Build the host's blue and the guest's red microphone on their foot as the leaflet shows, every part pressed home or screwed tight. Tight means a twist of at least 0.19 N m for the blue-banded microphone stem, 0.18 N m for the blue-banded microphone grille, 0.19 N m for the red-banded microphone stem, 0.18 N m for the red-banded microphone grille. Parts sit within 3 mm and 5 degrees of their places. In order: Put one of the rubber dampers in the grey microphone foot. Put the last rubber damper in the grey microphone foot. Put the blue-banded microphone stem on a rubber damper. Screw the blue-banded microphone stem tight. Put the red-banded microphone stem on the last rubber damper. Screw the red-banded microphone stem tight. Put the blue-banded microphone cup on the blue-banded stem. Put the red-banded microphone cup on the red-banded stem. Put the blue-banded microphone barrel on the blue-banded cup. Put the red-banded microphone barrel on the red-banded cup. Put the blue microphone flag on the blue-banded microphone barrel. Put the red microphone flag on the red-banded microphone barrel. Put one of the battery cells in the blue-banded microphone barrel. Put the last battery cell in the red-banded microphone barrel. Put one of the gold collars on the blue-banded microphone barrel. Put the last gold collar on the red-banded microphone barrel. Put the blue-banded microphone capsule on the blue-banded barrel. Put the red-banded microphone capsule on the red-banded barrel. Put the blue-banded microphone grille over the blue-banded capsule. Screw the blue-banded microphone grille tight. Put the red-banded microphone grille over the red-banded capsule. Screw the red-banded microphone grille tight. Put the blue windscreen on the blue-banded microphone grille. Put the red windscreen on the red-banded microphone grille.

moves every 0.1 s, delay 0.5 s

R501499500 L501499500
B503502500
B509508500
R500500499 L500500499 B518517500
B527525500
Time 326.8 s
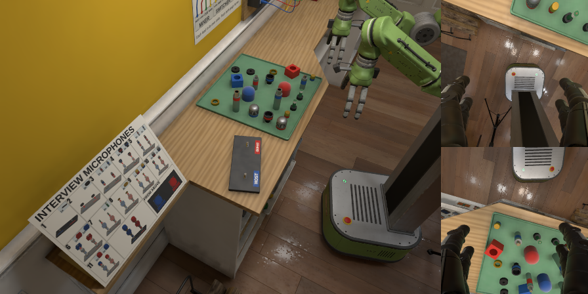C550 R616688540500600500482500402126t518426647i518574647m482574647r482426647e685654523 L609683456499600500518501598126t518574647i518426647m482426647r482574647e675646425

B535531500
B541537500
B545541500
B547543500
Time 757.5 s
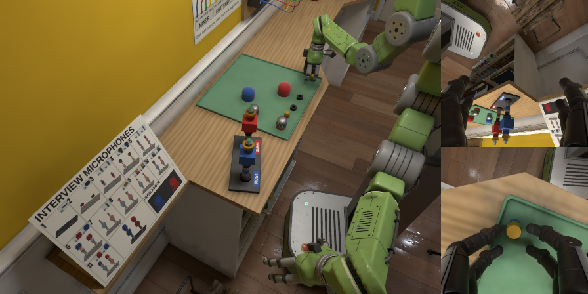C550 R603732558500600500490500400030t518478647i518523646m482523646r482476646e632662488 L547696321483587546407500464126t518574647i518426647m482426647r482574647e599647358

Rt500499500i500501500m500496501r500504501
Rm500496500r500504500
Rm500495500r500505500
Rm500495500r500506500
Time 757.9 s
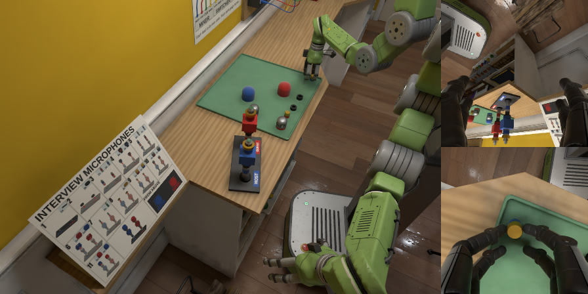C550 R603732558500600500490500400021t518483647i518520647m482519646r482480646e632662488 L547696321483587546407500464126t518574647i518426647m482426647r482574647e599647358

Rm500495500r500505500
Ri500499500m500495500r500505500
Rm500495500r500506500
Rm500495500
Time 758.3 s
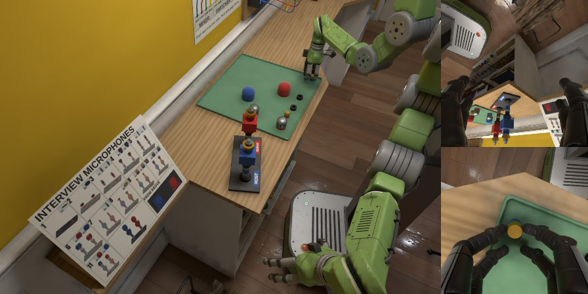C550 R603732558500600500490500400022t518482647i518520647m482515647r482484647e632662488 L547696321483587546407500464126t518574647i518426647m482426647r482574647e599647358

Rt500502499i500498499m500499499r500502499
Rt500510496i500487495m500488494r500511494
Rt500518493i500476490m500478488r500522488
Rt500521490i500470486m500473483r500527483
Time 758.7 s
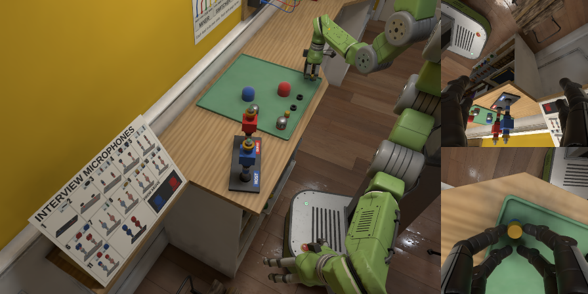C550 R603732558500600500490500400022t518482647i518520647m482509647r482490647e632662488 L547696321483587546407500464126t518574647i518426647m482426647r482574647e599647358

Rt500520491m500474484
Rr500526484
hold
R500498500e500505499
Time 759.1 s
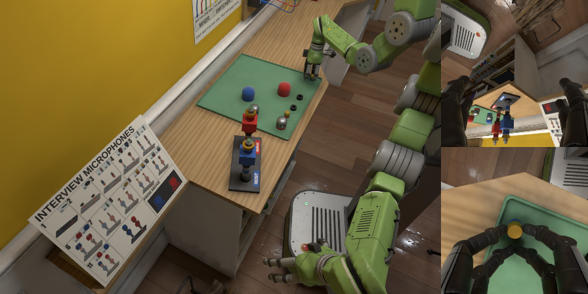C550 R603732558500600500490500400018t518484646i518518646m482506646r482494646e632662488 L547696321483587546407500464126t518574647i518426647m482426647r482574647e599647358

R500495500
R501490500
R501484501
R498480498
R494475493
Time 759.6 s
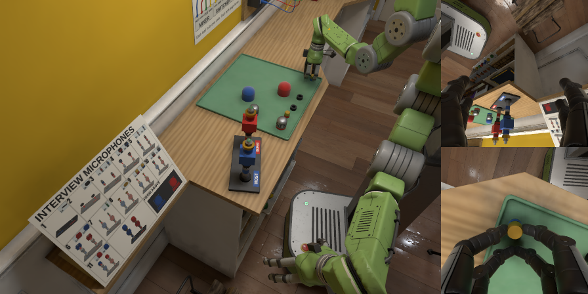C550 R603732558500600500490500400016t518485646i518517646m482505645r482495645e632663488 L547696321483587546407500464126t518574647i518426647m482426647r482574647e599647358

R487476485
R477481476
R471485470
R468485467
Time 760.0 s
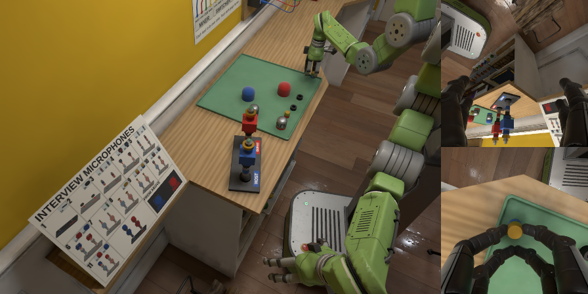C550 R603726558500600500490500400016t518485646i518517646m482505645r482495645e632662487 L547696321483587546407500464126t518574647i518426647m482426647r482574647e599648358

R467484467
R468484466
R468484466
R468484466
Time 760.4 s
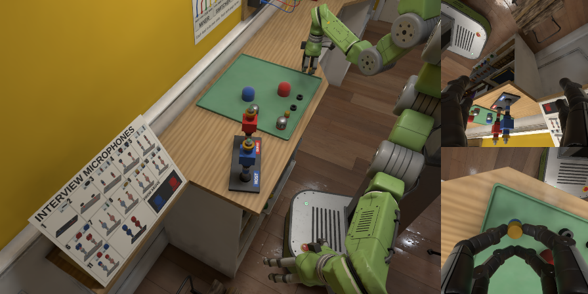C550 R594717548501600501490501400016t518485646i518517646m482505645r482495645e634661483 L547696321483587546407500464126t518574647i518426647m482426647r482574647e599648358

R467483467
R467483467
R467483467
R468484466
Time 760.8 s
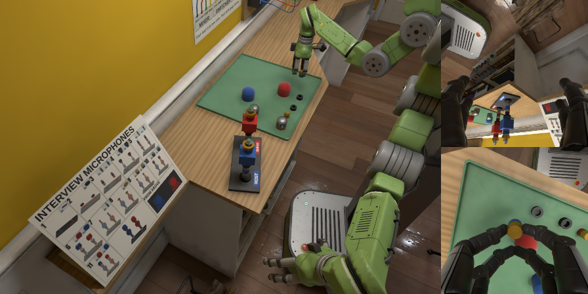C550 R580710533501600501490501400016t518485646i518517646m482505645r482495645e635660482 L546696321483587546407500464126t518574647i518426647m482426647r482574647e599648358

R468483466
R469481465
R471479464
R474478462
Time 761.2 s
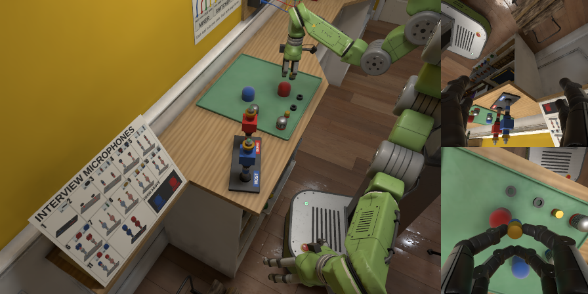C550 R565703519501600501490501400016t518485646i518517646m482505645r482495645e631659485 L546696321483587546407500464126t518574647i518426647m482426647r482574647e599648358

R476477462
R477475463
R479475463
R480475463
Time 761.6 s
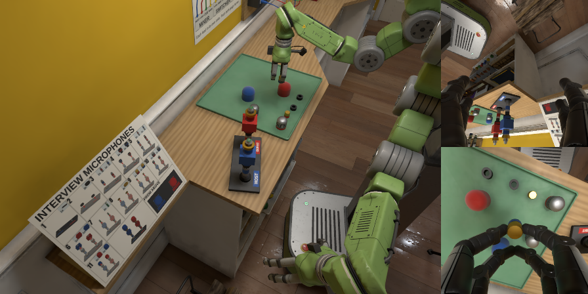C550 R552695503501600501490501400016t518485646i518517646m482505645r482495645e623656486 L546696321483587546407500464126t518574647i518426647m482426647r482574647e599648358

R480476462
R481478460
R482481458
R484485456
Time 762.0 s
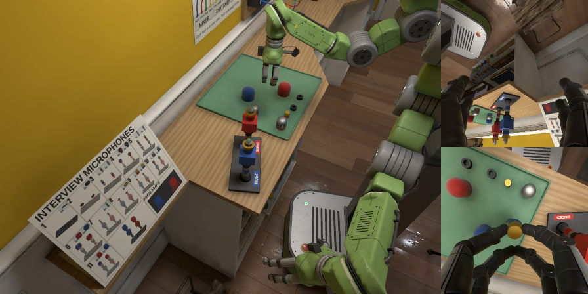C550 R541685486501600501490501400016t518485646i518517646m482505645r482495645e613650484 L546696321483587546407500464126t518574647i518426647m482426647r482574647e599648358

R486490454
R487495453
R488497453
R488498454
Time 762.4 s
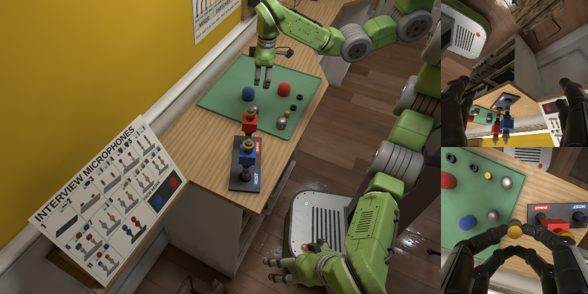C550 R533676469501600501490501400016t518485646i518517646m482505645r482495645e603642479 L546696321483587546407500464126t518574647i518426647m482426647r482574647e599648358

R488499453
R489499453
R489498454
R490498456
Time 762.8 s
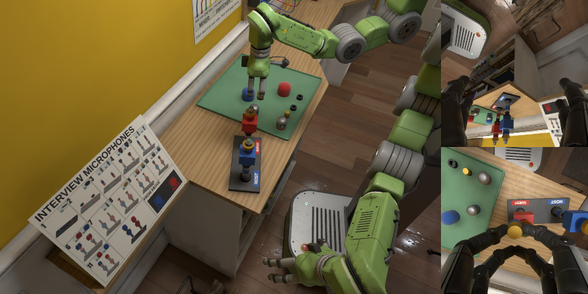C550 R526673448501600501490501400016t518485646i518517646m482505645r482495645e594639471 L546696321483587546407500464126t518574647i518426647m482426647r482574647e599648358

R491499461
R493501467
R495505476
R497510488
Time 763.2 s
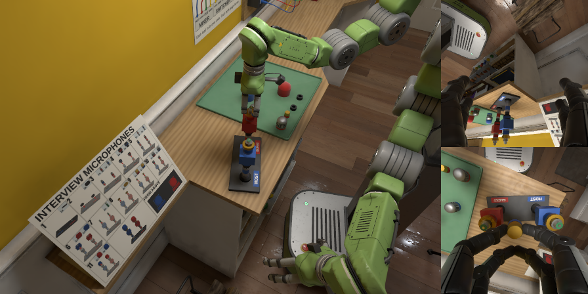C550 R521673427501600501490501400016t518485646i518517646m482505645r482495645e585637460 L546696321483587546407500464126t518574647i518426647m482426647r482574647e599648358

R500512497
R501509501
R501504502
hold
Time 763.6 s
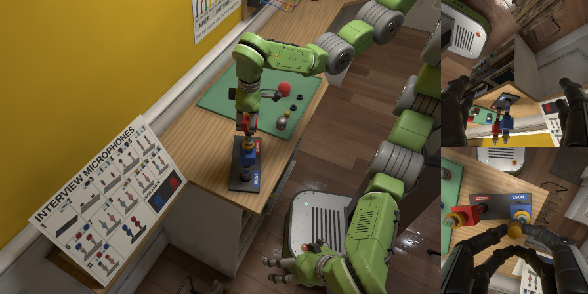C550 R517674412501600501490501400016t518485646i518517646m482505645r482495645e580634451 L546696321483587546407500464126t518574647i518426647m482426647r482574647e599648358

R502500501
hold
hold
hold
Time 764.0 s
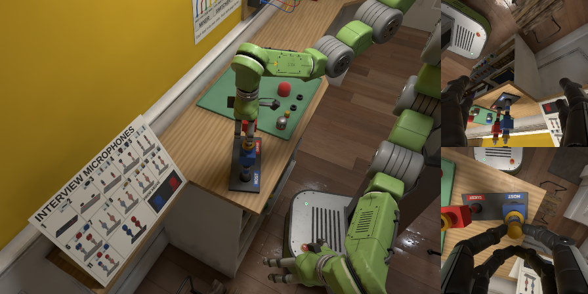C550 R517678411501600500490500400016t518485646i518517646m482505645r482495645e580636450 L546696321483587546407500464126t518574647i518426647m482426647r482574647e599648358

R501499502i500473487
R502498503
hold
hold
hold
